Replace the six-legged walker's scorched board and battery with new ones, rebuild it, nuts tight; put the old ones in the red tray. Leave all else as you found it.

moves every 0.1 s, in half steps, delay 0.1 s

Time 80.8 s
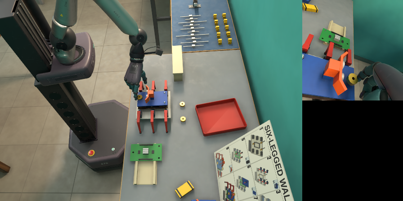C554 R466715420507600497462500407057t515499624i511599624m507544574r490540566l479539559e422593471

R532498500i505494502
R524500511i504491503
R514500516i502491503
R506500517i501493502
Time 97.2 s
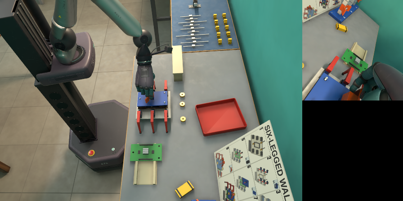C554 R478708409500600500497500400017t515524625i515569626m507544574r490540566l478539560e422592465

Rt500505500i501493500
Rt500505500i501493500
Rt500505500
R498500500t500502499i501495498
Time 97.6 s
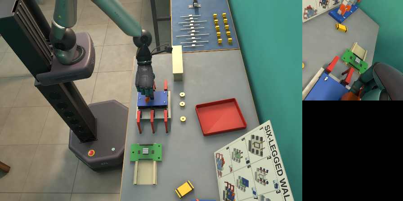C554 R478708409500600500497500400009t515529625i516562626m507544574r490540566l478539560e422592465

Rt500507498i501491497m500500499r500500498l501500499
Rt501511496i502487495m500500497r500500497l501500497
Rt501512497i502487496
Ri502486496m500500497r500500497
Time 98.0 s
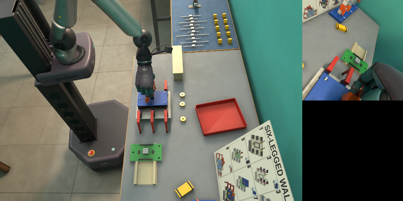C554 R478708409500600500497500400007t515530624i516560626m507544573r490540564l479539559e422592465

Rt501512497m500500497r500500497l501500498
Rm500500497l501500498
Rm500500497r500500497l500500498
R498496500m500500497l500500498
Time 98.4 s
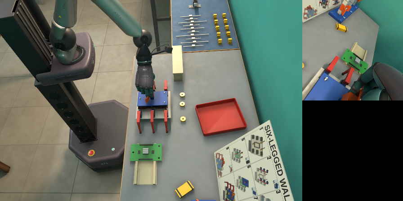C554 R478708409500600500497500400007t515530624i516560626m507544569r490540561l479540556e422592465

R498490500m500500497r500500497l500500498
R498486500
R498482498m500500497r499501498l500501498
R498478498
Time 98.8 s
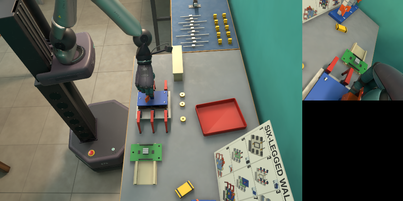C554 R478707409500600500497500400007t515530624i516560626m507544566r491540558l479540553e421592465

R498472500
R498472502m500501499r500501499l500501499
R499476504
R498478514
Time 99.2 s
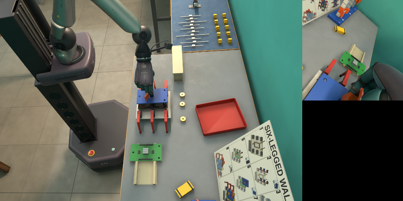C554 R478703409500600500497500400007t515530624i516560626m507544563r490541557l478541552e418590465

R500476528r500502499
R499480555
R499490585
R500500607
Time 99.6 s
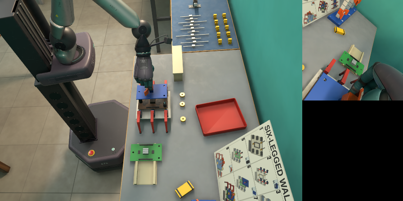C554 R478699413500600500496500400008t515530624i516560626m507545563r490542556l478541551e414589467

R501508617
R501516617
R499528613e511506525
R498546605e526514527
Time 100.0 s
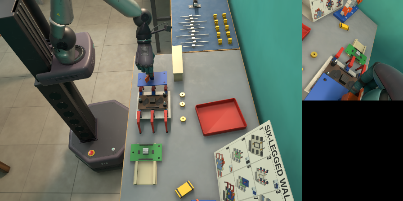C554 R479700434501600500497500400007t515530624i516560626m507545563r490543556l478541551e413588472

R497562597e540522531
R495578585
R493590571
R495596551
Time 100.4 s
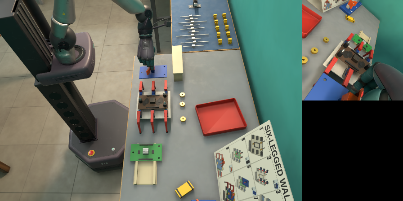C554 R479710452500600500497500400007t515530624i516560626m507545563r490543556l478541551e419592478

R496592531
R498576514
R499558504
R500536498
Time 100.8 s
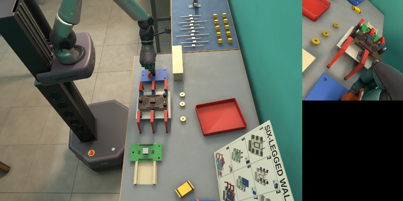C554 R478726459500600500496500400007t515530624i516560626m507545563r490543556l478541551e430600485

R500518498
hold
hold
R498498498t501511497i502488496
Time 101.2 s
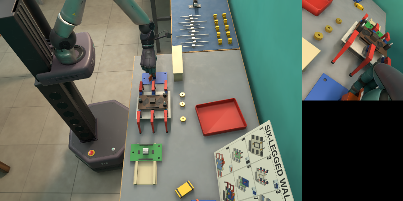C554 R479731459500600500496500400007t515530624i516560626m507545563r490543556l478541551e433603487

Rt501505498i501494498
Rt500499500i500501500
Rt500498500i500503500
Rt500496500i499504500
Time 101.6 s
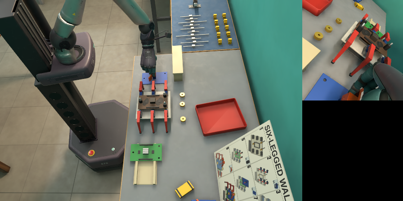C554 R479731459500600500497500400010t515528624i516561626m507545563r490543556l478541551e433603487

Rt500495500i499508499m500499503r500498502l500499501
Rt500497500i499506500m500498504r500499504l501497503
Rt500501500i500503500m499499508r500497505l501498505
Rr500499506
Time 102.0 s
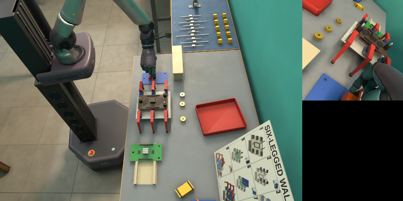C554 R479731459500600500497500400017t515524624i515568626m507543566r490541558l479539553e433602487

R498488498
R498470498m500500502r500500504l500500502
R501452492m500500502
R504444481m500500502r500500502l500500502
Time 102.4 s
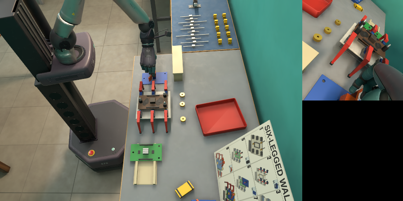C554 R478728459500600500497500400014t515526624i515568626m506543572r490540564l479539557e432601486

R513440458m500500502l500500502e469472464
R521438433r500500501e474474455
R529440410e482480452
R533442397e488484455
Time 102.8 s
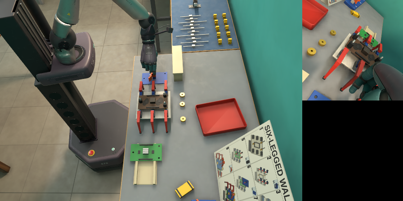C554 R481718451500600500497500400014t515526624i515568626m506543574r490540566l478539559e426596480

R534450389e496492456
R533460385e504500457
R531478383e517508459
R531494385e529516460
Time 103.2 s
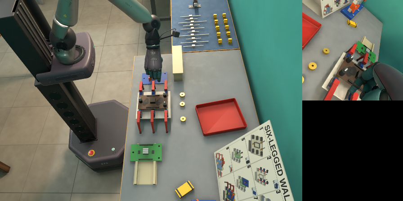C554 R488709432500600500497500400014t515526624i515568626m506543574r490540566l478539559e425594472

R524518406e538524467
R516540437e544530478
R506554469e543532492
R502554486498500498500e538530499
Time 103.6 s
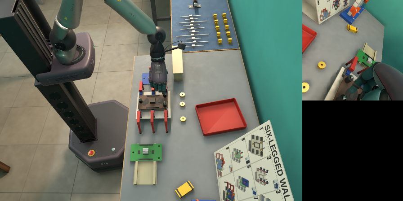C554 R491712417500600501497501400014t515526624i515568626m506543574r490540566l478539559e431598466

R499540496
R498522500
hold
hold
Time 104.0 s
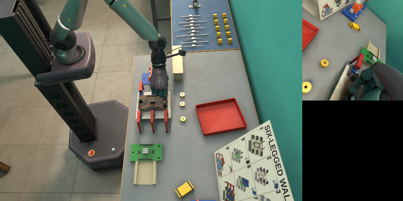C554 R492720416500600500497500400014t515526624i515568626m506543574r490540566l478539559e436602466

hold
Rt499505500i500493500
hold
Rt500505500i500493500
Rt500504500i501492500
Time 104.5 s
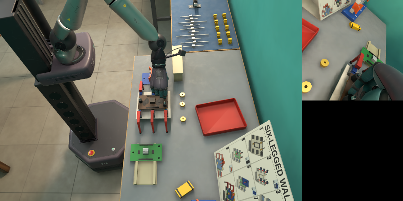C554 R492720416500600500497500400007t515530624i515562626m506543574r490540566l478539559e436602466

Rt500504500i501493500
Rt500501500i500496499
Rt501506498i501492497m500500499r500500499
Rt501510496i502489495m500500497r500500497l501500497
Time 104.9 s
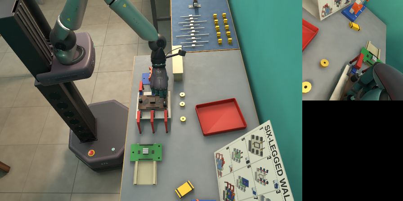C554 R492720416500600500497500400005t515531625i515559627m506543574r490540566l478539559e436602466

Rt501512496i502487495
Rm500500497r500500497
Ri502488496m500500497r500500497l501501497
Rt501507498i501492497m500500497r500500497
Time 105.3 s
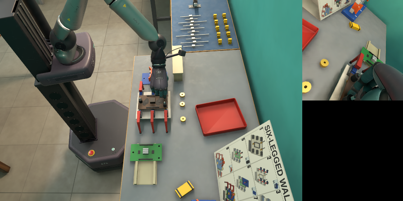C554 R492720416500600500496500400003t514533624i516558626m506543571r490540562l479539556e436602466

R500496500t502504499i501495498m500500497r500500497
R500488500m500500497r500501498l500501499
R500478500l499501499
R500472500r499502499
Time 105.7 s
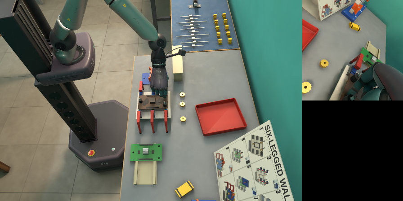C554 R492719416500600500497500400004t515532624i516559626m506544567r491540559l479540554e436602466

R500470500t501505499i501493498
R500470500t501506499i501492498
R500470500t501507498i501491497m500501499r500501499l500500499
R500466502t502509498i502490497m500501498r500501498
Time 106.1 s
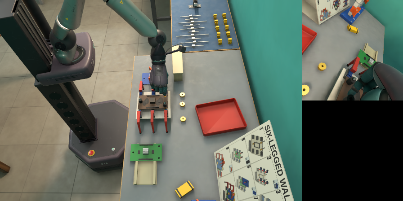C554 R492714416501600500496500400004t514532624i516559626m506544566r490542559l478541553e433599466

R498464502i502490497m500501498l500501498
R498468500t502506498i501494498
R504480499t501505499i500495499m500500501r500500501l501500500
R518494502r500499502l501499502
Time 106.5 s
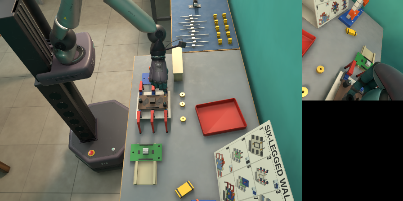C554 R493708416501600500497500400004t515532624i516558625m506545564r490543557l478542551e429597466

R535512504m500499502
R553538507
R568560509
R578572508
